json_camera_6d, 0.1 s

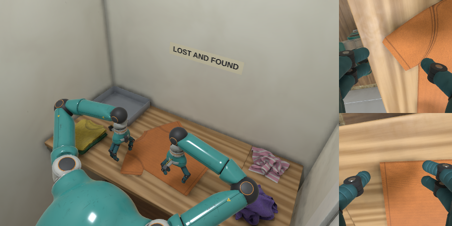R 25 270 1143, -4 78 63, -81 -39 43, 69, tips 0 -43 145, 12 43 147, -12 43 147. L -225 192 1276, -4 78 63, 69 -43 58, 69, tips 0 43 146, 12 -42 146, -12 -42 146. Base. Camera 1885, 4 -78 -63
{"right": {"position": [0.025, 0.270, 1.143], "rotation": [-0.582, 0.494, -0.646, -0.812, -0.390, 0.434], "gripper": 0.069, "thumb": [0.000, -0.043, 0.145], "index": [0.012, 0.043, 0.147], "middle": [-0.012, 0.043, 0.147]}, "left": {"position": [-0.225, 0.192, 1.276], "rotation": [-0.723, -0.456, 0.519, 0.690, -0.435, 0.579], "gripper": 0.069, "thumb": [0.000, 0.043, 0.146], "index": [0.012, -0.042, 0.146], "middle": [-0.012, -0.042, 0.146]}, "base": [0.000, 0.000, 0.000]}

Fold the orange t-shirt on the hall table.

{"right": {"position": [0.034, 0.282, 1.157], "rotation": [-0.582, 0.495, -0.646, -0.812, -0.389, 0.434], "gripper": 0.062, "thumb": [0.000, -0.039, 0.145], "index": [0.012, 0.038, 0.147], "middle": [-0.012, 0.038, 0.147]}, "left": {"position": [-0.218, 0.201, 1.281], "rotation": [-0.817, -0.387, 0.427, 0.575, -0.497, 0.650], "gripper": 0.060, "thumb": [0.000, 0.039, 0.146], "index": [0.012, -0.037, 0.146], "middle": [-0.012, -0.037, 0.146]}, "base": [0.000, 0.000, 0.000]}
